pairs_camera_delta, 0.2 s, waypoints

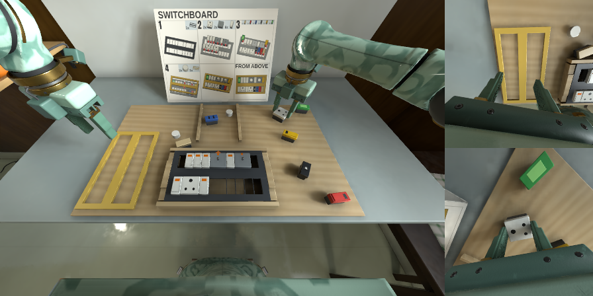R 215 -134 532, 1 58 81, 75 54 -39, 44. L -302 -43 362, 0 58 82, 97 21 -15, 60. Base. Head 0 54. Camera 1198, 0 -58 -81

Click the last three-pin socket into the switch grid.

R: position x=+0 y=+0 z=+0 rotation rx=+0.0 ry=+0.2 rz=+0.2 grip=-9 | L: position x=+0 y=+0 z=+0 | base forward=+0 left=+0 turn_left=+0.0
